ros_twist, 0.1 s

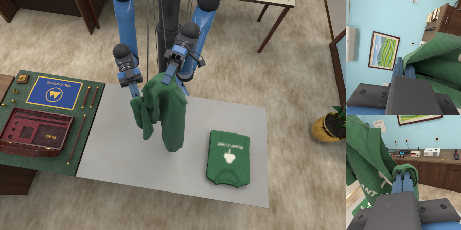R 630 -35 638, 87 46 -17, 47 -88 0, 5. L 628 85 796, 96 -26 -11, -12 -6 -99, 7. Base. Camera 997 134 1396, -39 -1 -92, -13 99 4

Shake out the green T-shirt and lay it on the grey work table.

right_twist: {linear: {x: 0.000, y: 0.014, z: -0.007}, angular: {x: 0.00, y: 0.00, z: 0.00}}
right_gripper: {position: 0.040}
left_twist: {linear: {x: 0.000, y: 0.000, z: 0.000}, angular: {x: 0.00, y: 0.00, z: 0.00}}
left_gripper: {position: 0.006}
cmd_vel: {linear: {x: 0.000, y: 0.000}, angular: {z: 0.00}}
